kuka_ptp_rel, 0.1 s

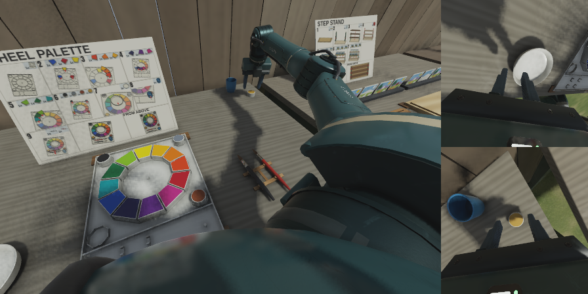R joints 86 55 -73 37 -107 81 18, 565 -619 51, 21 -16 -97, -60 -80 0, 55. L joints 110 74 -108 107 -68 85 15, 395 322 66, -8 -28 -96, -26 -92 29, 30. Torso joints 280. Base. Head -39 46. Camera 92 -51 389, 54 -44 -72, -63 -78 0

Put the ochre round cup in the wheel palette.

R: PTP_REL {A1 -0.81, A2 0.20, A3 0.07, A4 0.16, A5 0.24, A6 -0.69, A7 0.03}
